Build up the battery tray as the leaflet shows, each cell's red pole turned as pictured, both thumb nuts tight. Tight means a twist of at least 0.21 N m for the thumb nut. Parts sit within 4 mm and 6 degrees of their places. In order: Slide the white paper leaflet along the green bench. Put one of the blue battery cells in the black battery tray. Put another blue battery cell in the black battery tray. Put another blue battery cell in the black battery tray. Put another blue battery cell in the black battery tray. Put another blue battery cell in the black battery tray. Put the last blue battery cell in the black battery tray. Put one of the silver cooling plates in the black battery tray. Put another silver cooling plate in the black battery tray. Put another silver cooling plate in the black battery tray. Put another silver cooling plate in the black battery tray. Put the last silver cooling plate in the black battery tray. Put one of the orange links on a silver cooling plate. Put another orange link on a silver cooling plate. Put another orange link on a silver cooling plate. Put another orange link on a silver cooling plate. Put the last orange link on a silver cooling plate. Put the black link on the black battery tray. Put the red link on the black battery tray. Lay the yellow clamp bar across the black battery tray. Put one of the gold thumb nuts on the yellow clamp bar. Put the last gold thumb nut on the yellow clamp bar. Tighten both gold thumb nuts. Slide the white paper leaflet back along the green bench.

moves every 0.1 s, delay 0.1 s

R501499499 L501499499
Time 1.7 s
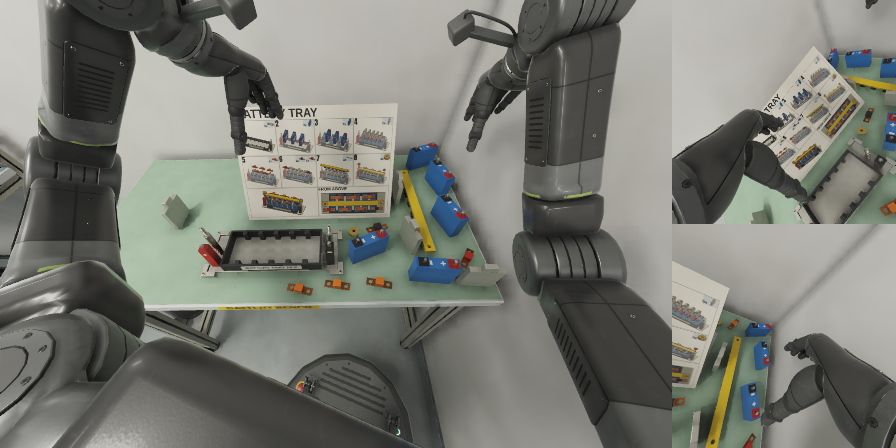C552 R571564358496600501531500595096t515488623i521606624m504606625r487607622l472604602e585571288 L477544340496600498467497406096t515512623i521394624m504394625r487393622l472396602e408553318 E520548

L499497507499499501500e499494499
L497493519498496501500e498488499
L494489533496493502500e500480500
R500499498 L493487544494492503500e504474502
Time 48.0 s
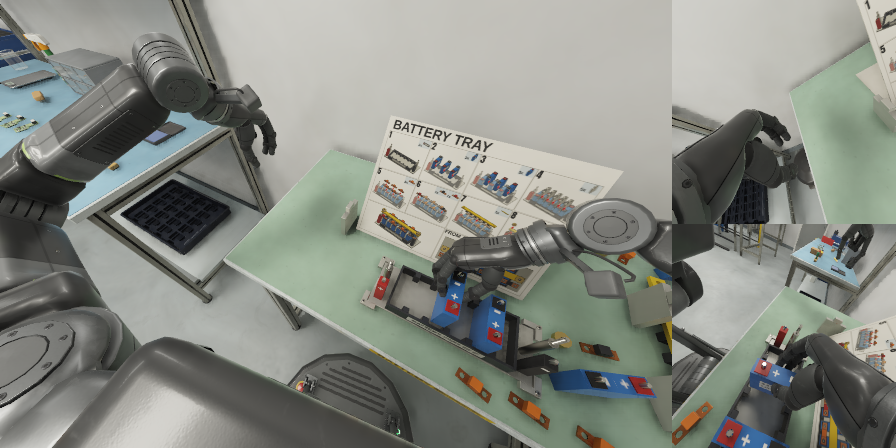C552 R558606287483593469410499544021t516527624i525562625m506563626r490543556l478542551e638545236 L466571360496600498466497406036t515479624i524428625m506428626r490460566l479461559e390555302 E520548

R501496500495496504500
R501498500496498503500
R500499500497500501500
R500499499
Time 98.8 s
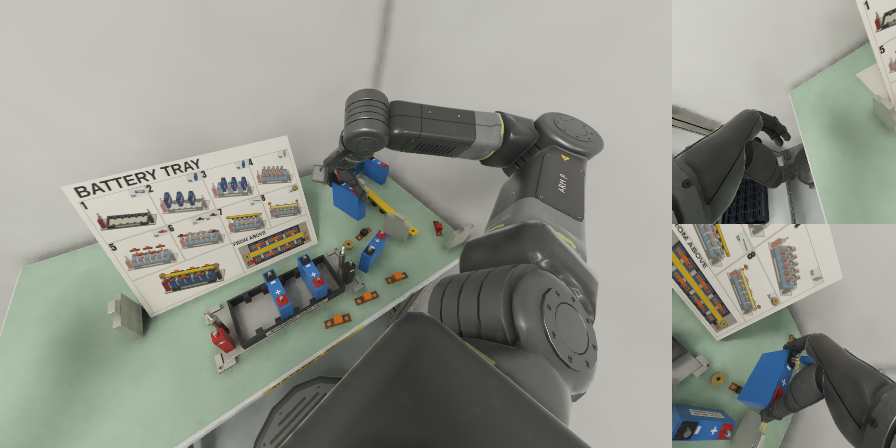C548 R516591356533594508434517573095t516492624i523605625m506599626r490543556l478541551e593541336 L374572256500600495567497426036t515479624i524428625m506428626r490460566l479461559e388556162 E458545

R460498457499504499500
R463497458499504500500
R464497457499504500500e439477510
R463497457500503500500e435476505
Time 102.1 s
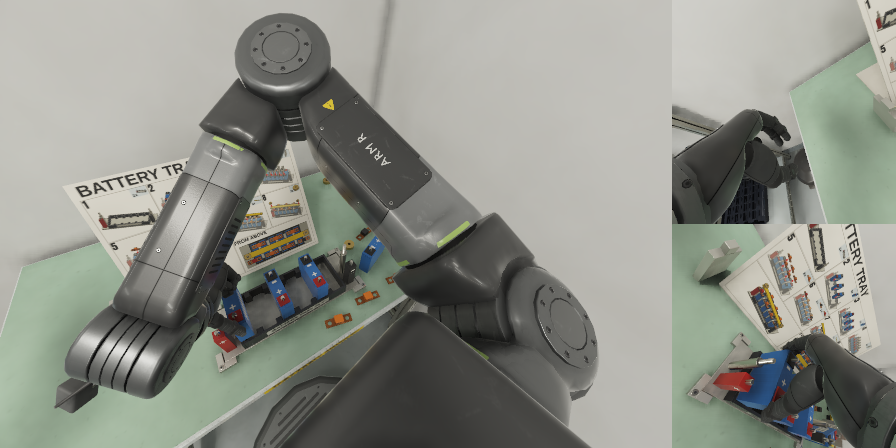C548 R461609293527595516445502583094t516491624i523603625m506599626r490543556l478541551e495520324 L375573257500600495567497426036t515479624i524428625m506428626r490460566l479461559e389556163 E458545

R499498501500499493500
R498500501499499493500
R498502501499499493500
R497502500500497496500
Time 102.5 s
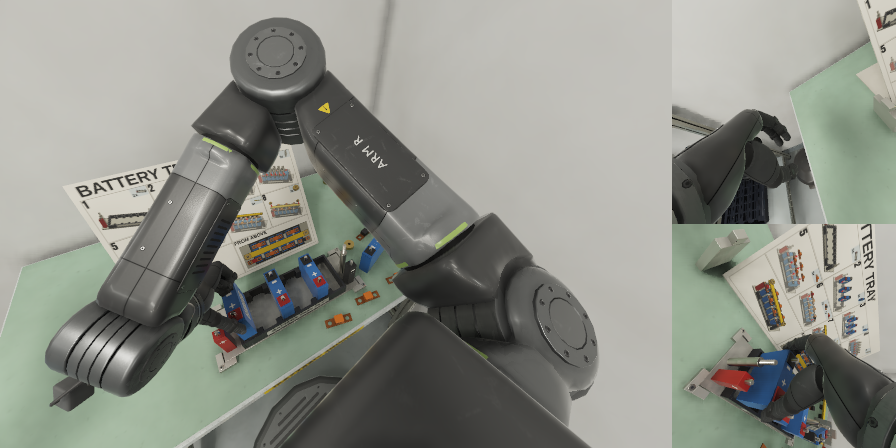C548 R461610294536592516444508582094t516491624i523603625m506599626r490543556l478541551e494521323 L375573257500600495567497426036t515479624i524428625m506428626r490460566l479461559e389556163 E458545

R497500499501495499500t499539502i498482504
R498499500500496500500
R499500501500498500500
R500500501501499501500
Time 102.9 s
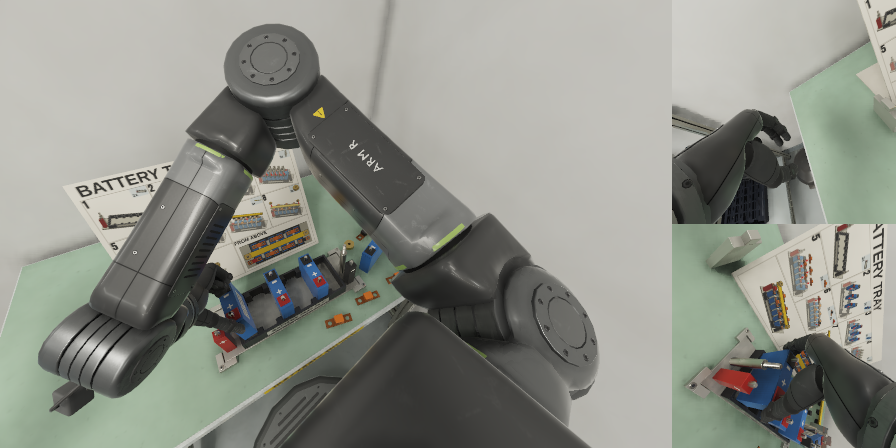C548 R460611294539590518440510579095t516491624i523605625m506598626r490543556l478541551e493522323 L375573257500600495567497426036t515479624i524428625m506428626r490460566l479461559e389556163 E458545

R501501500503501502500
R501500500503504503500
R501500500502505503500e497508501
R502501500500504504500
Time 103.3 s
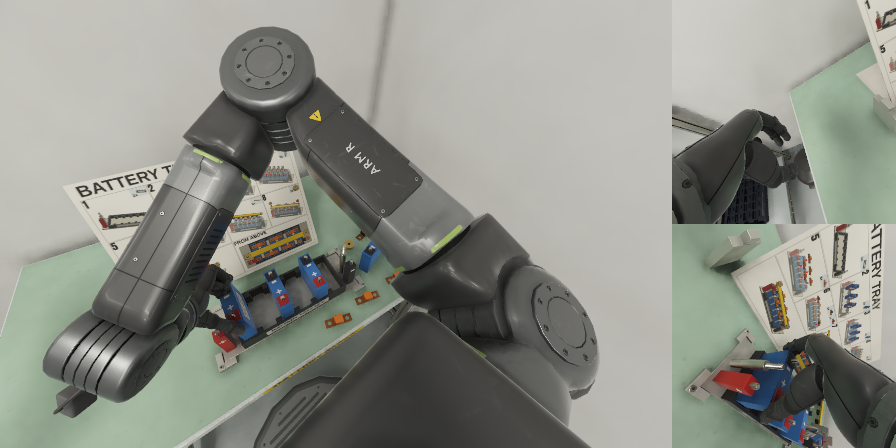C547 R460612294538591519442507581095t516490624i523604625m506597626r490543556l478541551e492522322 L375573257500600495567497426036t515479624i524428625m506428626r490460566l479461559e389556163 E458545

R504502501499502505500
R507503501499501506500
R508504500500499507500
R506503500500499505500
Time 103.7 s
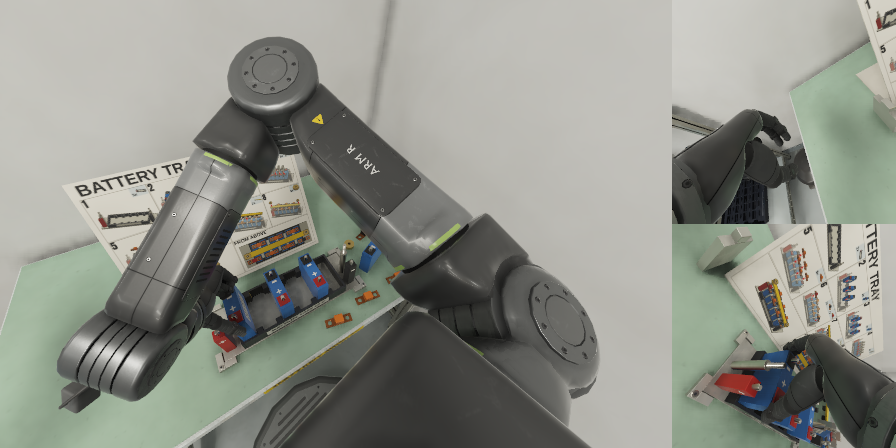C548 R461613294533593517444504583095t515491624i523604625m506598626r490543556l478541551e493524324 L375572257500600495567497426036t515479624i524428625m506428626r490460566l479461559e389556163 E458545

hold
Rt499540503i499481504
hold
hold
R501502500m500482499
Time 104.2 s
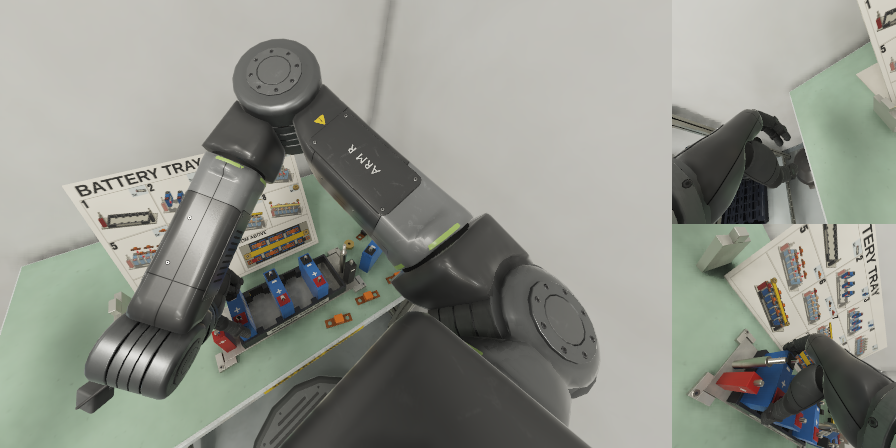C548 R462614294528594518443502582096t515489623i524604625m506597626r490543556l478541551e494525325 L375573257500600495567497426036t515479624i524428625m506428626r490460566l479461559e389556163 E458545

R501505500
R501505500
R501504500501500500500t499531504i498487503m500486499
Rt500510502i499496501m500495500
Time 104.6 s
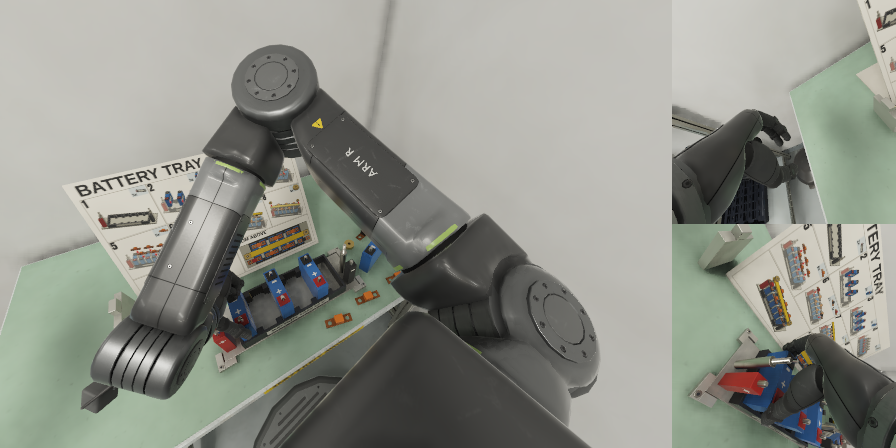C548 R462616294528594518443502582096t515489623i524603625m506597627r490543556l478541551e493526325 L375573257500600495567497426036t515479624i524428625m506428626r490460566l479461559e389556163 E458545

Rt500499500i500501500m500501500
R502497500t500499500i501501500m500502500
Rt500499500m500503500
R501496500i500501500m500503500
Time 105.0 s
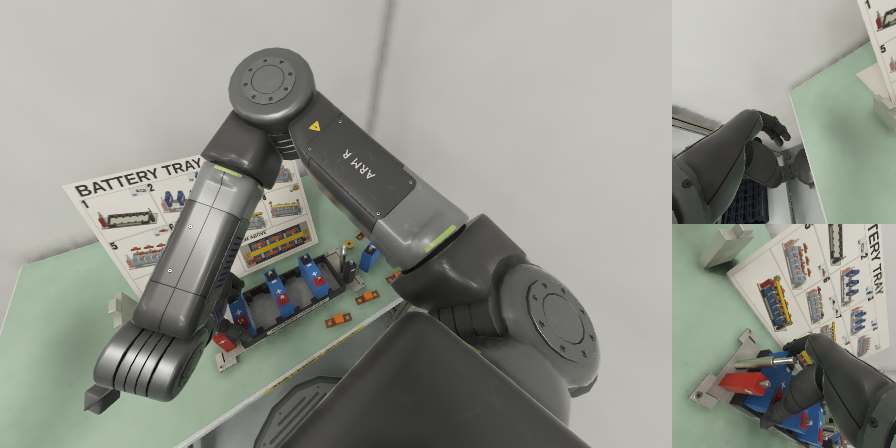C548 R461617294528594519443501582096t515485622i524604625m506598627r490543556l478541551e492527324 L375572257500600495567497426036t515479624i524428625m506428626r490460566l479461559e389556163 E458545

R501493500t500499500
R501483500e505487499
R503473501t499500500m500504500r500498502l500499502e511480502
R511469513499503502500t500501500m500505499r500499504l501497503e524479511
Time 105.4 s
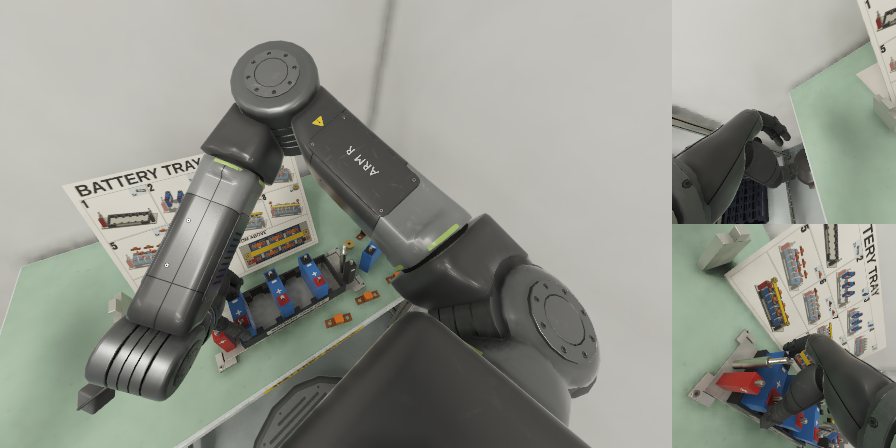C548 R462613294528594519443501582096t515485622i524604625m506601627r490543556l478541551e493524324 L375572257500600495567497426036t515479624i524428625m506428626r490460566l479461559e389556163 E458545

R520473528498507503500t500502501i500502499r500497505l500498505e538482522
R529482541497510504500r500499506
R533491546497511505500m500501499l500500502
R533496548497511505500r500500504l501500502
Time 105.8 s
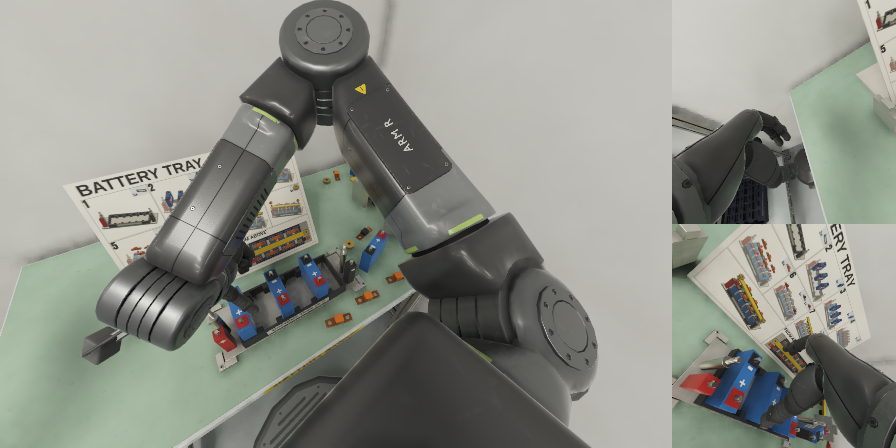C548 R468603304526596514450501587096t515487623i523602625m506605626r490540561l478539556e508517333 L375573257500600496567497426036t515479624i524428625m506428626r490460566l479461559e389556163 E458545

R531497547498510505500t500501500m500501500e561502523
R531497547499511506500r500500502l500500502e563503518
R531497545499511506500l500500502e562507513
R532497546499511506500e564511509
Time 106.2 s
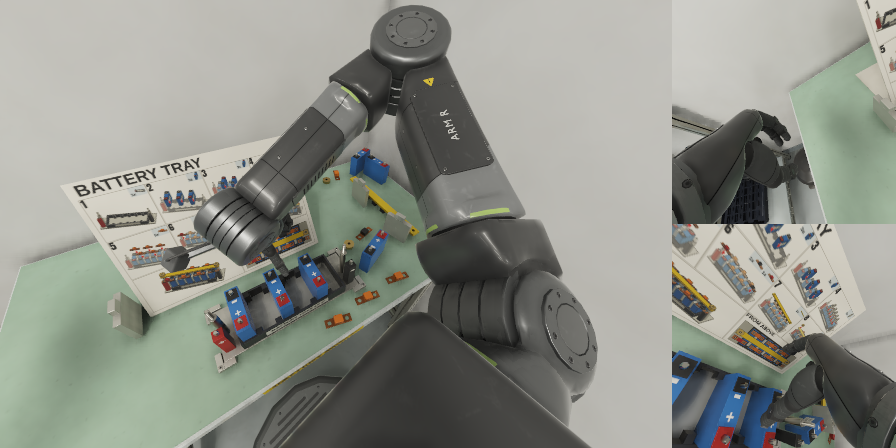C548 R480601323520598507465501594096t515487623i523602626m506606625r490540565l479539558e535518343 L374572256500600495567497426036t515479624i524428625m506428626r490460566l479461559e389556162 E458545

R533497547499511505500e563514504
R532497548499511506500e562516499
R531497549499511506500e557518495
R530498549500511506500e553526494
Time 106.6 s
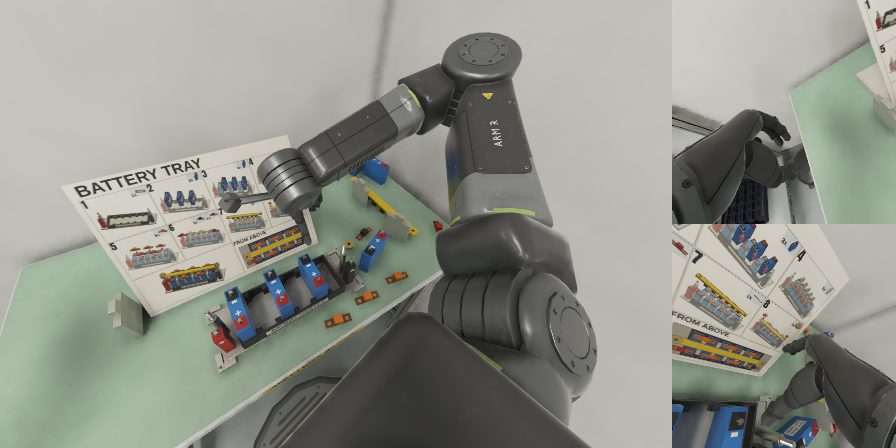C548 R492601343512599502480501598096t515488623i523602626m506607625r490540566l479539559e561524345 L374573256500600495567497426036t515479624i524428625m506428626r490460566l479461559e389556162 E458545

R529498549500512506500e546529493
R528499547500512506500e537524491
R527497548501512506500e529517490
R526498549501512506500e522513491
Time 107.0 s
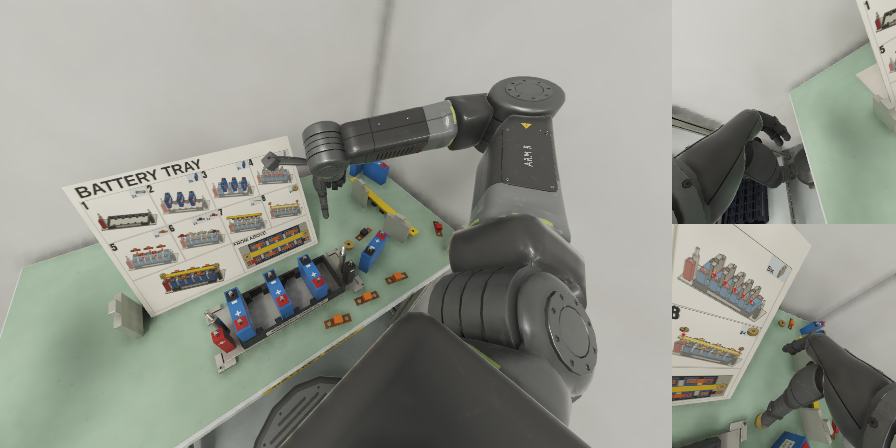C548 R503600364503600499497501600096t515488623i523602626m506607625r490540566l479539559e581534342 L374573256500600495567497426036t515479624i524428625m506428626r490460566l479461559e389556162 E458545

R523497550501512506500e516508493
R521497551502511506500
R519498551502511505500
R519499550502512505500
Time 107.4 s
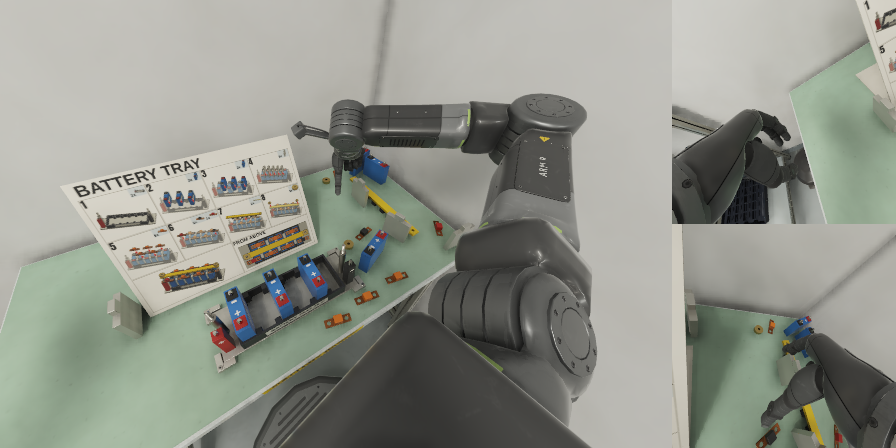C548 R513599385494600500513500599096t515488623i523602626m506607625r490540566l479539559e588538338 L374572256500600495567497426036t515479624i524428625m506428626r490460566l479461559e389556162 E458545

R519499550502512506500
R518499550503512506500
R517498551503512506500e488497506
R516497551503512505500e483495508
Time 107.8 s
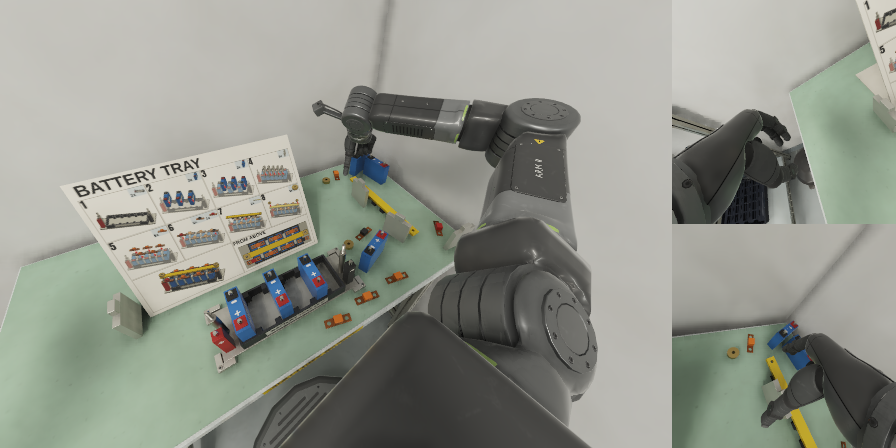C548 R521599407487599504530500595096t515488623i523602626m506607625r490540566l479539559e587540339 L374572256500600495567497426036t515479624i524428625m506428626r490460566l479461559e389556162 E458545

R516496551503512505500e478495510
R516497551503512505500e474497511
R516498551504512505500
R514502547504511504500
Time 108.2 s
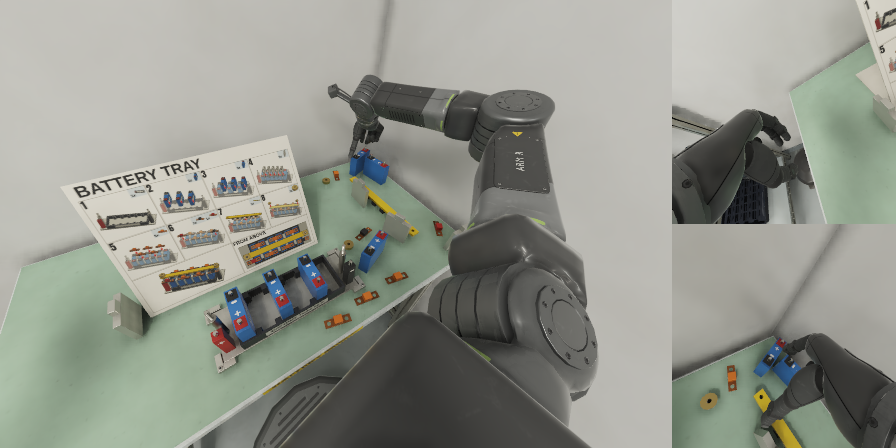C548 R528598430481598510546500589096t515488623i523602626m506607625r490540566l479539559e578538343 L374573256500600495567497426036t515479624i524428625m506428626r490460566l479461559e389556162 E458545

R511507539504509504500
R506512524503506503500
R502515510
R499511502501501500500
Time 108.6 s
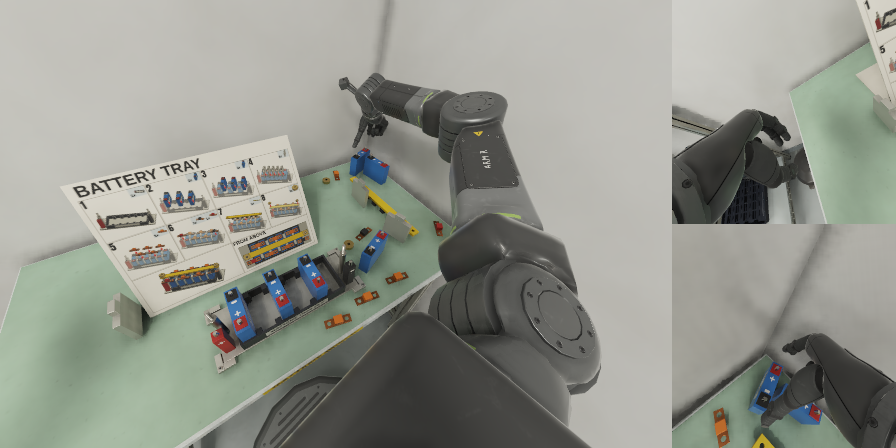C548 R533600447477596516557500582096t515488623i523602626m506607625r490540566l479539559e567541347 L374572256500600495567497426036t515479624i524428625m506428626r490460566l479461559e389556162 E458545

hold
R499500499
hold
hold
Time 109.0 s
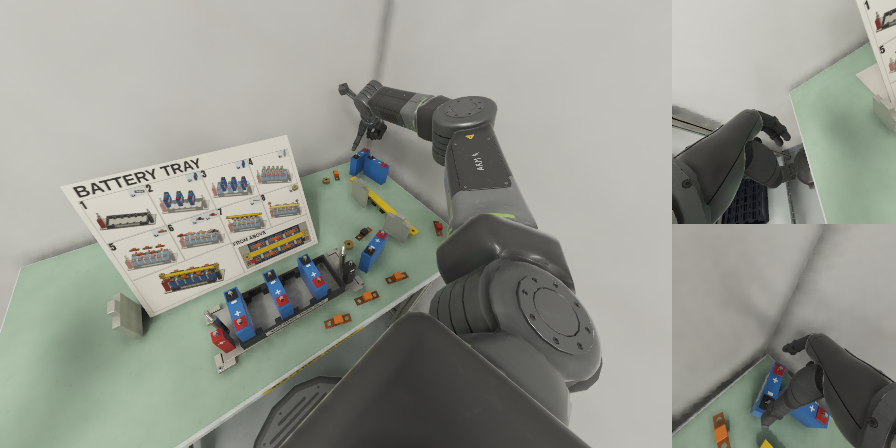C548 R533604448477596517558499581096t515488623i523602626m506607625r490540566l479539559e565543348 L374572256500600495567497426036t515479624i524428625m506428626r490460566l479461559e389556162 E458545

hold
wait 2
R499498498
hold
R499498498
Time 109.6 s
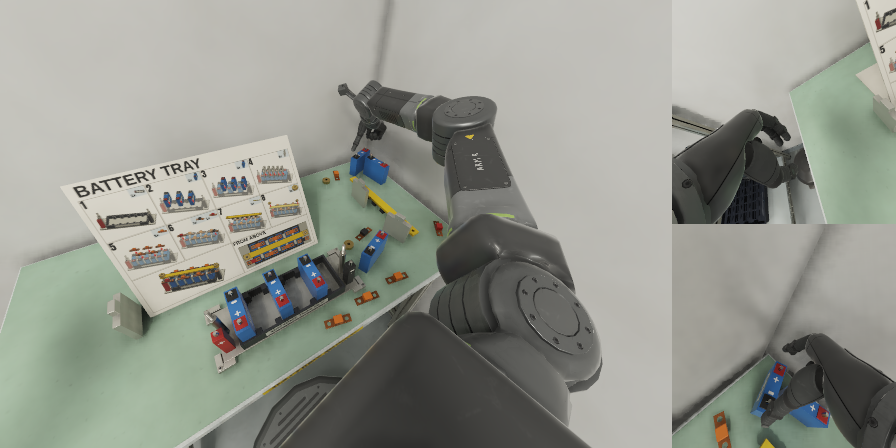C548 R533604448477596517558499581096t515488623i523602625m506607625r490540566l479539559e565543348 L374572256500600495567497426036t515479624i524428625m506428626r490460566l479461559e389556162 E458545

hold
hold
Rt500506502i500499500m500497500
Rt500508502i500494500m500491500
Ri500493500m500488500
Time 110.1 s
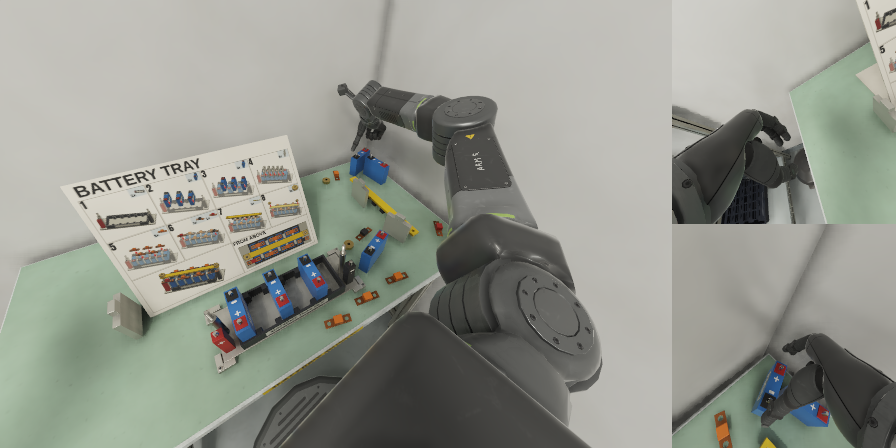C548 R533604448477596517558499581096t515489623i523601626m506606625r490540566l479539559e565543348 L374572256500600495567497426036t515479624i524428625m506428626r490460566l479461559e389556162 E458545

Ri501497499m500495500
Ri501499499m500496500
Rt500501500
Rt500499500i500499500
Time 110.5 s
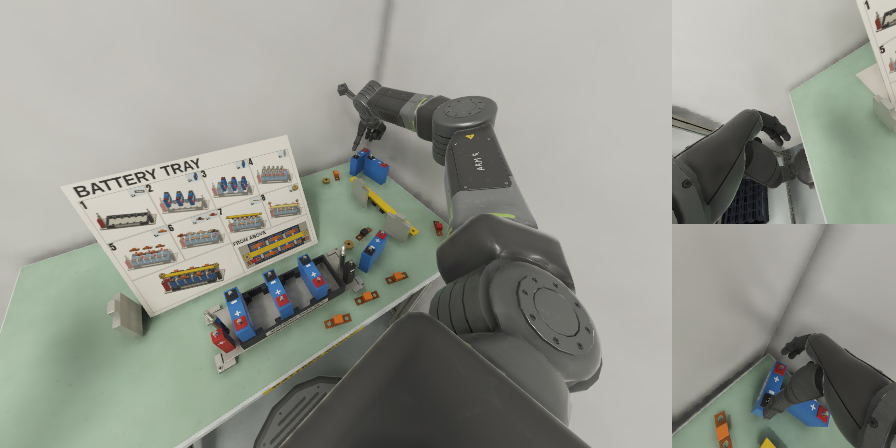C548 R533604448477596517558499581085t515496625i524595626m506597625r490540566l479539559e565543348 L374572256500600495567497426036t515479624i524428625m506428626r490460566l479461559e389556162 E458545

Rt500513502i499492501m500492500r500500498l500500498
Rt500502499i499500500m500499500r500500501l501500500
Rt500499499i500501500m500501500r500500501l500500501
Rt500494498
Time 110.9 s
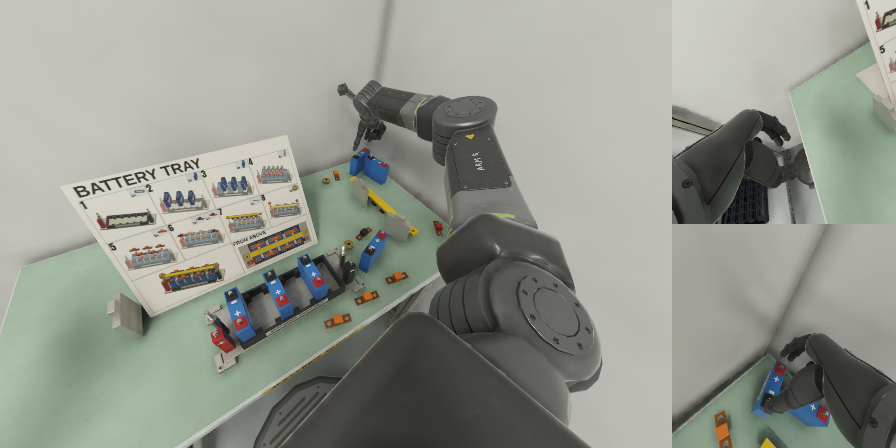C548 R533604448477596517558499581072t515504627i523590626m506590625r490540565l479539558e565543348 L374572256500600495567497426036t515479624i524428625m506428626r490460566l479461559e389556162 E458545

Rt500503500i500497500m500498500r500500499l500501500
Rt501512502i500494501m500494500r500500498l500500498
Rt500506501i500499501m500498500r500500499l501500499
Rt500492499i500509500m500509500
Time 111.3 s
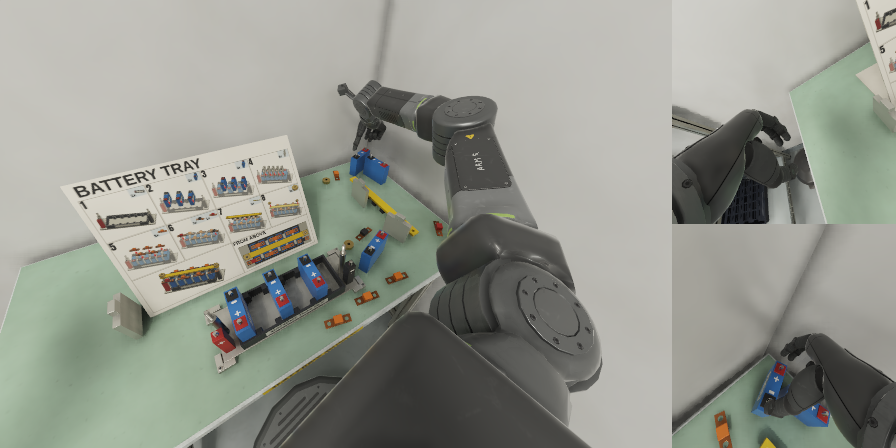C548 R533604448477596517558499581073t515503625i523590626m506591625r490540565l478539559e565543348 L374572256500600495567497426036t515479624i524428625m506428626r490460566l479461559e389556162 E458545

Rt500482497i500515498m500516500r500500501l500500501
Rt500483497i500511498m500514499l500500501
Ri500507498m500508499
Rt500497499
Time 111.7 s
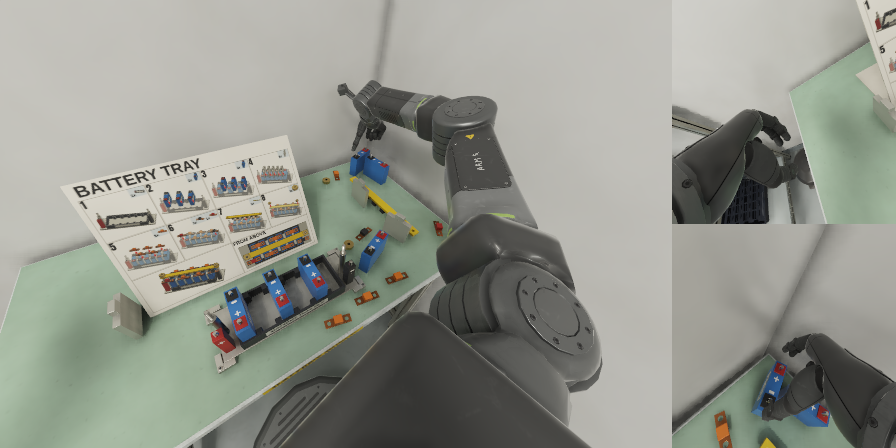C548 R533604448477596517558499581096t515491624i524603625m506604626r490540565l479539559e565543348 L374572256500600495567497426036t515479624i524428625m506428626r490460566l479461559e389556162 E458545

hold
hold
hold
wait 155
R501507498
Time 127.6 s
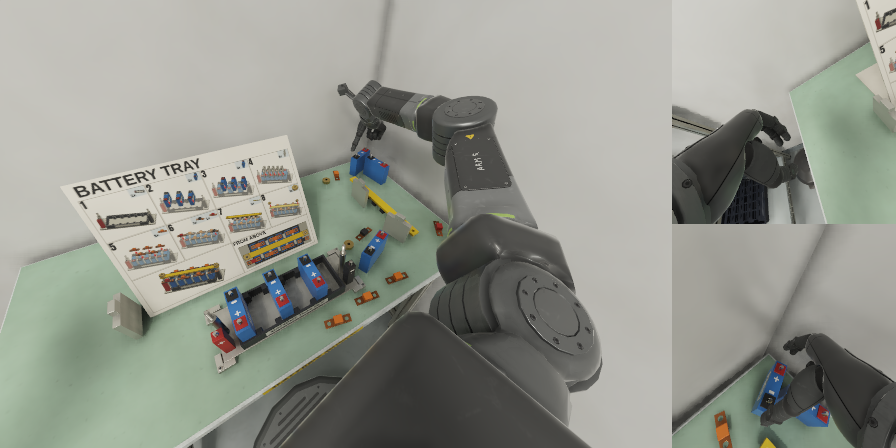C548 R533604448477596517558499581096t515488623i524606624m506607625r490540566l479539559e565543348 L374572256500600495567497426036t515479624i524428625m506428626r490460566l479461559e389556162 E458545

R502516497
R502521498
R501521499
R500519499e495504501
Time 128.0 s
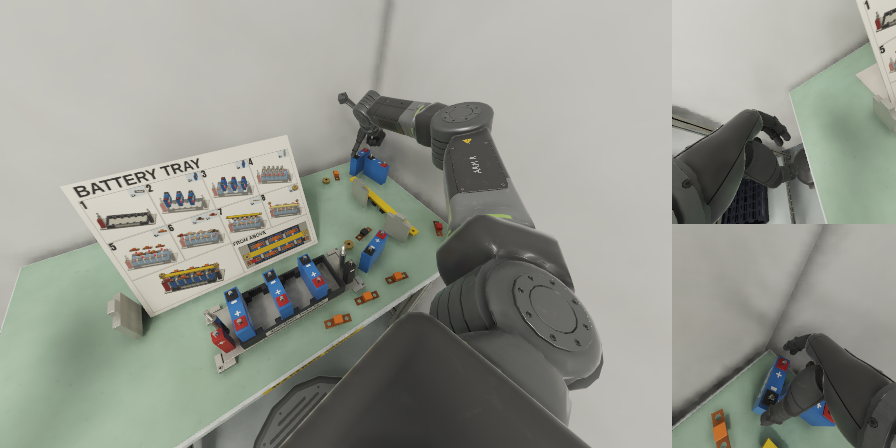C548 R533611447477596517558499581096t515488623i524606624m506607625r490540566l479539559e565545348 L374572256500600495567497426036t515479624i524428625m506428626r490460566l479461559e389556162 E458545

R501515499e496505502
R501508499e498504501
R501504499
hold
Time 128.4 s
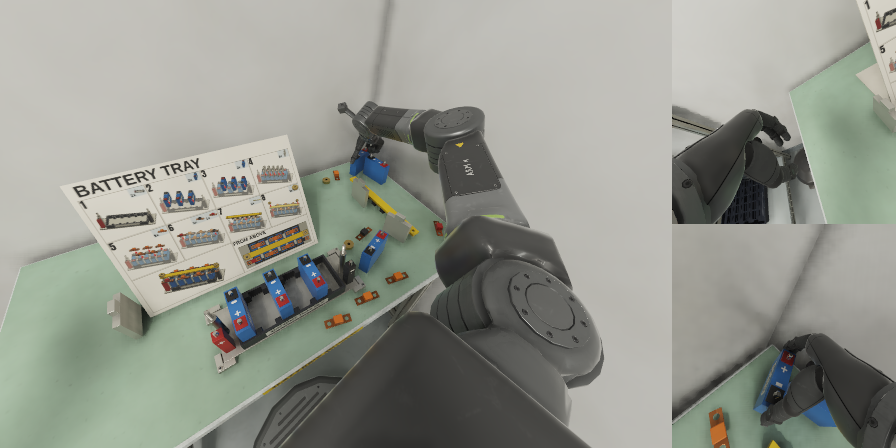C548 R533617447477596517558499581096t515488623i524606624m506607625r490540566l479539559e564548348 L374572256500600495567497426036t515479624i524428625m506428626r490460566l479461559e389556162 E458545

hold
Rt500508501i500493501m500496500
Rt500510501i500491501m500494500
Rt500505501i500492501m500494500
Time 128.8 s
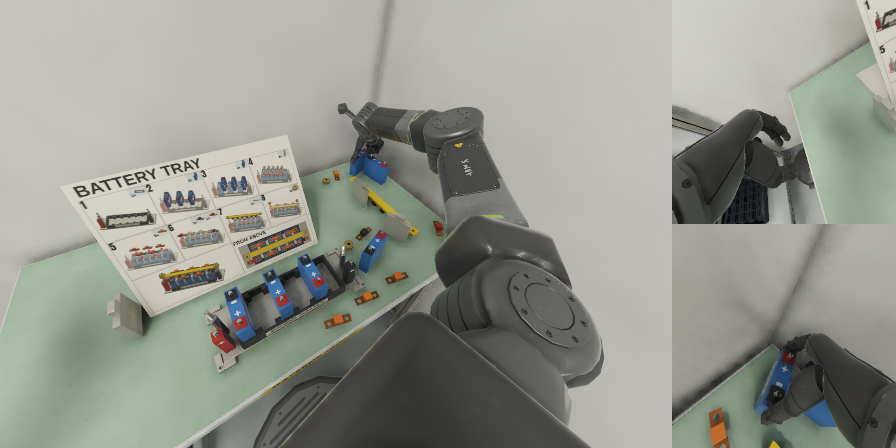C548 R533617447477596517558499581096t515491623i524602625m506605625r490540566l479539559e564548349 L374572256500600495567497426036t515479624i524428625m506428626r490460566l479461559e389556162 E458545

Ri500499501m500494501
Rt500511502i500493502
Rt501530502i499486502m500489501r500500498l500500498
Rt502545499i499477502m500482500r500500497
Rt502549497i499475502m500479499l501500497
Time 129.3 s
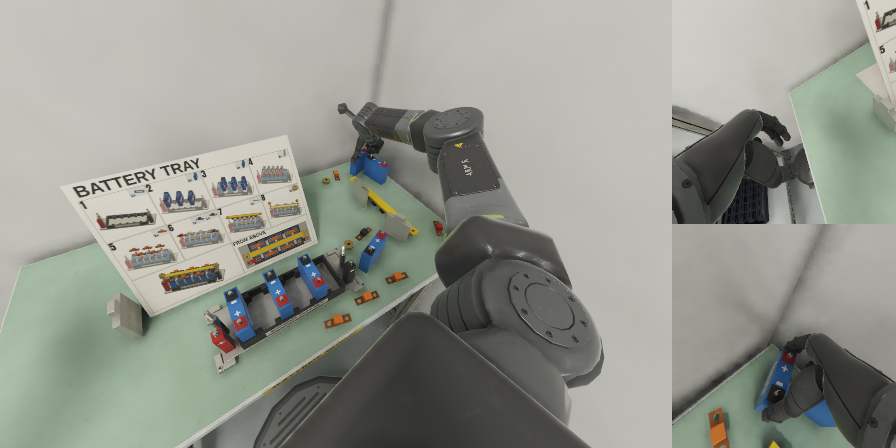C548 R533617447477596517558499581092t515493624i524601625m506600625r490540565l479539559e564548349 L374572256500600495567497426036t515479624i524428625m506428626r490460566l479461559e389556162 E458545

Rr500500497
Ri498474502m499478499r500500497l501501497
R500496500t502546496
R500493500r500500497l500500498
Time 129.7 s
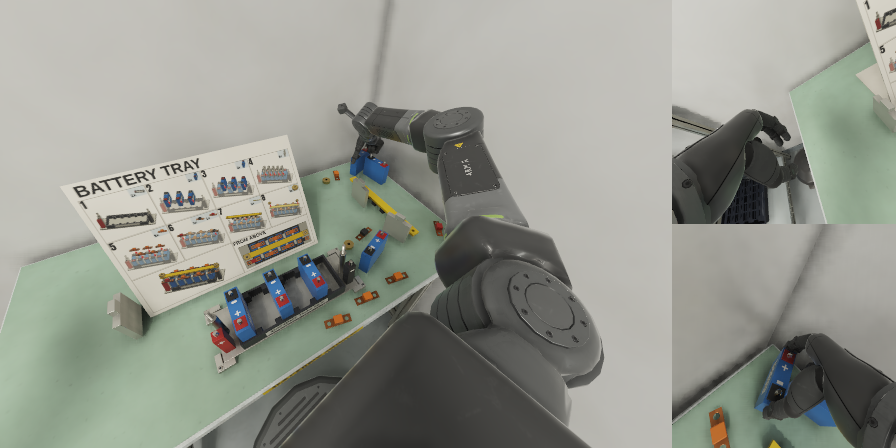C548 R533617447477596517558499581090t515496624i524601625m506601625r490540561l479540555e564548349 L374572256500600495567497426036t515479624i524428625m506428626r490460566l479461559e389556162 E458545

R500482499l500500498
R501469498r500501497l500500498
R501457496
R499449494500498500500
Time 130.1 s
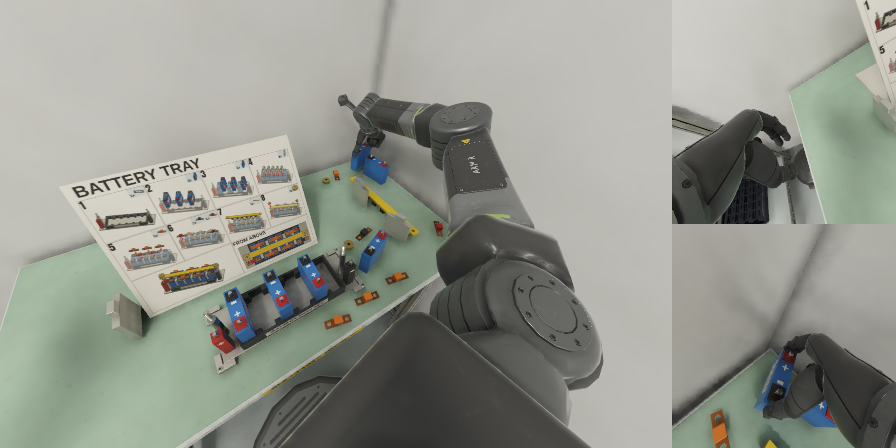C548 R534609447477596517558499581090t515496624i523601625m506601625r491541558l479540553e565545348 L374572256500600495567497426036t515479624i524428625m506428626r490460566l479461559e389556161 E458545

R496447490500497500500m500477499r499501499l500501499e512478494 Le500500500
R494449486500496500500e513478493
R491452480500494500500e517483492
R488455475500492500500r500501499l500501499e520486490
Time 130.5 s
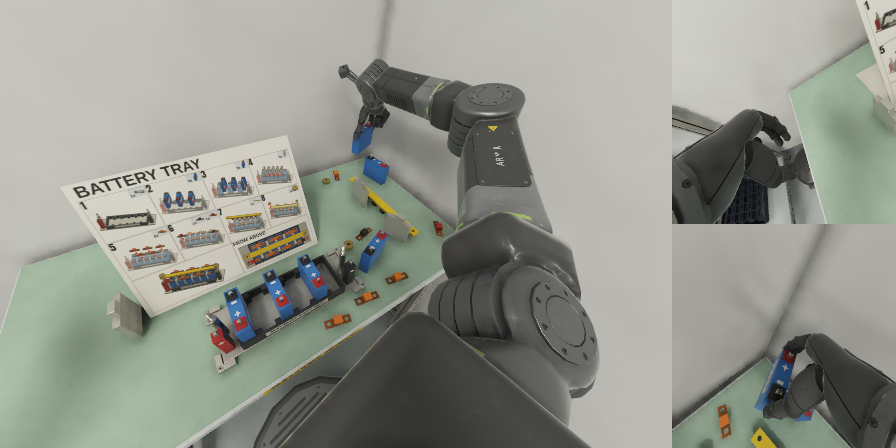C548 R531589443476596516554499584090t515496624i523602624m506601625r490542557l479541552e570537346 L374572256500600495567497426036t515479624i524428625m506428626r490460566l479461559e389556162 E458545

R485458468500490500500e522487489
R482462462500488500500
R480470456500486500500
R480477453500485500500
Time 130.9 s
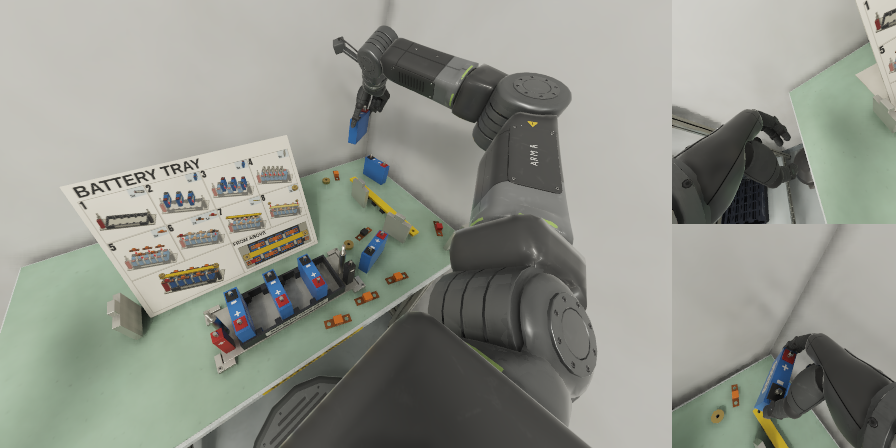C548 R525573429474596513541499591090t515496624i523602624m506601625r490542556l478542551e580532341 L374572256500600495567497426036t515479624i524428625m506428626r490460566l479461559e388556162 E458545

R479485450499484500500
R477489448499484500500
R475492447499484500500e516503491
R473494447499484500500
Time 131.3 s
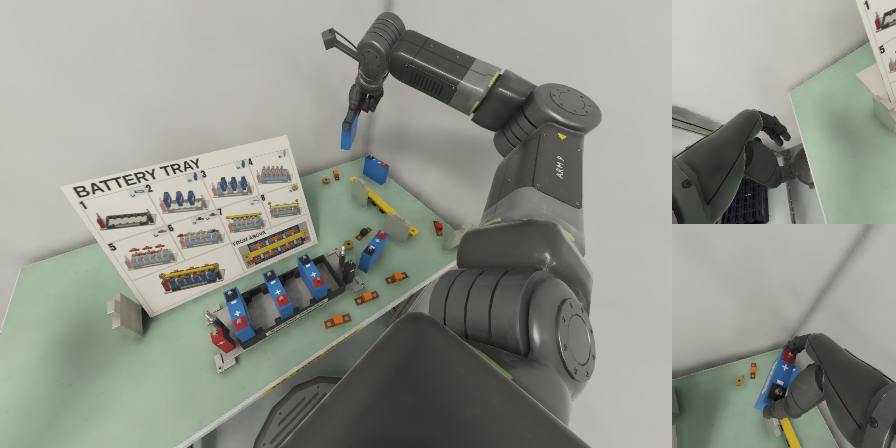C548 R515568408472596507520499598090t515496624i523602624m506601625r490542556l478542551e589535337 L374572256500600495567497426036t515479624i524428625m506428626r490460566l479461559e388556162 E458545

R473494448499483500500
R473494449499484500500
R473495451500485501500
R472496451500485501500
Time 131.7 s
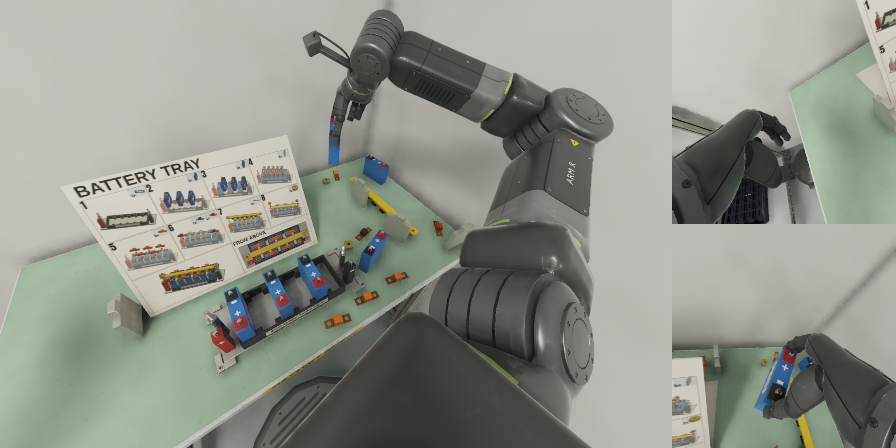C548 R504566386472596501498499600090t515496624i523602624m506601625r490542556l478542551e592536335 L374572256500600495567497426036t515479624i524428625m506428626r490460566l479461559e388556162 E458545

R471498452499485500500e497493501
R471500452499485500500e493489502
R471501452499485500500e491489503
R471501452499486500500e488489505
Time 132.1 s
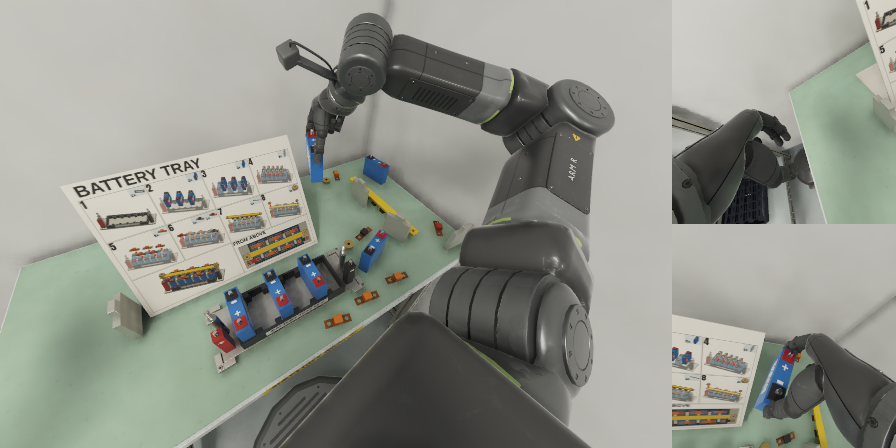C548 R493567365472596494476499597090t515496624i523602624m506601625r490542556l478542551e591533335 L374572256500600495567497426036t515479624i524428625m506428626r490460566l479461559e389556162 E458545

R472502453500487500500e484488506
R471503452500486500500e481485506
R471504452499486500500e477483506
R470504451499486500500e473482507
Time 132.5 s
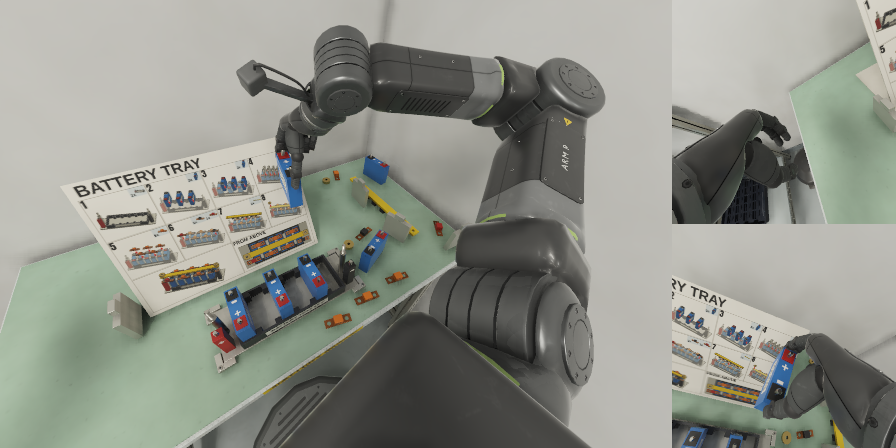C548 R481568344474596489458499591090t515496624i523602624m506601625r490542556l478542551e585528338 L374572256500600495567497426036t515479624i524428625m506428626r490460566l479461559e389556162 E458545

R470504452500487501500e469481506
R470504452500487501500e465481505
R471505452499487500500e462481504
R472505453499487500500e459484503
